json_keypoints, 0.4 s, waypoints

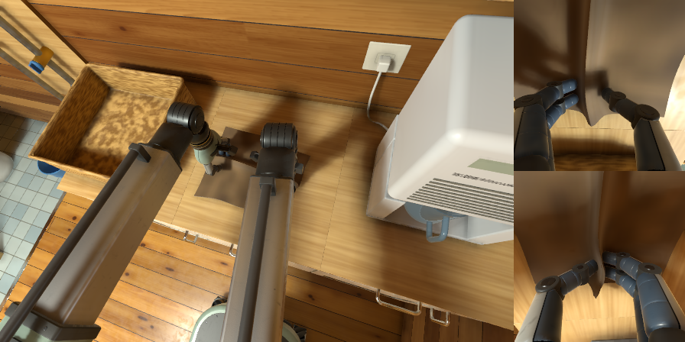R 718 -53 18, 1 0 -100, 100 -3 1, 2, tips 0 -9 142, 12 10 144, -12 10 145. L 722 148 19, 1 0 -100, -100 3 -1, 31, tips 0 11 146, 12 -37 146, -12 -37 146. Camera 494 -148 705, 31 24 -92, 29 -94 -15
{"right": {"points": [716.7, -53.0, 137.9, 706.6, -52.7, 17.8, 728.8, -53.3, 18.0], "thumb": [0.0, -8.9, 141.6], "index": [11.5, 10.2, 144.3], "middle": [-11.5, 10.5, 144.6]}, "left": {"points": [721.7, 148.0, 139.3, 696.8, 148.2, 19.2, 748.0, 146.8, 19.5], "thumb": [0.0, 11.0, 145.9], "index": [11.5, -37.4, 146.2], "middle": [-11.5, -37.1, 146.2]}}

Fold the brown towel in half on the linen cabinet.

{"right": {"points": [717.0, -53.2, 135.8, 707.6, -53.0, 15.8, 727.9, -53.5, 15.9], "thumb": [0.0, 3.4, 135.8], "index": [11.5, -1.6, 139.3], "middle": [-11.5, -2.2, 139.4]}, "left": {"points": [722.6, 148.2, 135.6, 701.0, 148.4, 15.6, 744.5, 147.2, 15.7], "thumb": [0.0, 3.6, 145.3], "index": [11.5, -37.4, 147.1], "middle": [-11.5, -37.2, 146.9]}}
